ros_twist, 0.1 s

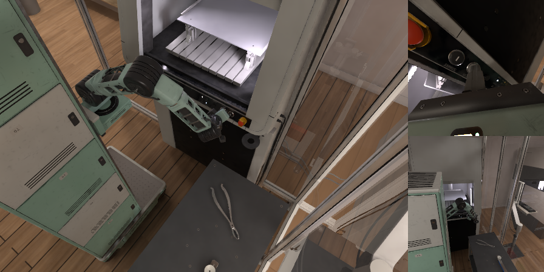R 520 -568 980, 83 25 -50, -55 53 -65, 0. Camera -171 -949 1979, 45 31 -84, 57 -82 0

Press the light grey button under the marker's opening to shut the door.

twist: {linear: {x: 0.004, y: 0.000, z: 0.002}, angular: {x: 0.00, y: 0.00, z: 0.00}}
gripper: {position: 0.000}
